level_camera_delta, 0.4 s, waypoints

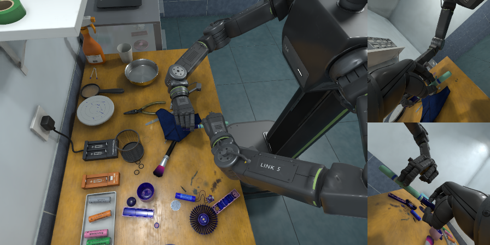R 30 604 351, 16 71 -68, 14 -70 -70, 2, tips 13 28 90, 15 48 92, 5 37 53, -9 36 47, -18 35 43. L 101 589 369, -9 86 50, 17 51 -85, 5, tips 14 -29 104, 21 -46 105, 7 -47 105, -9 -36 47, -18 -35 43. Camera 721, 1 84 54, 100 -1 0

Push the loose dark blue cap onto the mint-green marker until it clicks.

R506500500500500500498t504516490i503486492m500500500r500500500l500500500 L498500499500500500495t501475488i496513494m497513493r500500500l500500500
